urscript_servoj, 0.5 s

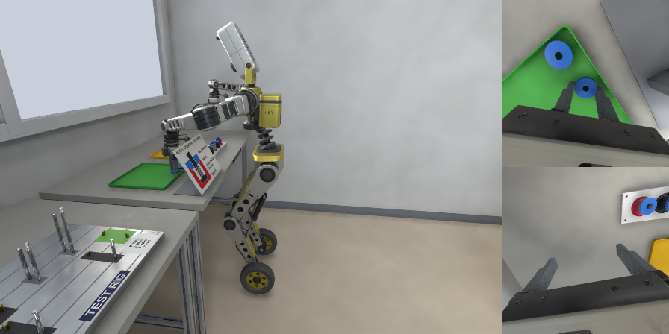R joints 101 83 -89 122 -82 100 -145, 336 -348 172, 0 0 -100, -9 100 0, 110. L joints 78 77 -95 118 -100 77 -96, 355 336 21, 0 0 -100, -66 75 0, 39. Torso joints 383. Base. Camera -151 1414 449, 12 -93 -34, -99 -13 0
servoj([1.7715, 1.4418, -1.5518, 2.1279, -1.4294, 1.7439, -2.5299]) # right
rq_move(0) # right
servoj([1.3633, 1.3479, -1.6503, 2.0569, -1.7483, 1.3439, -1.6832]) # left
rq_move(165) # left
set_torso([0.383])
set_base([0.000, 0.000, 0.0000])

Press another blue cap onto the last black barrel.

servoj([1.4425, 1.3664, -1.5693, 2.0989, -1.6581, 1.4764, -1.6779]) # left
rq_move(252) # left
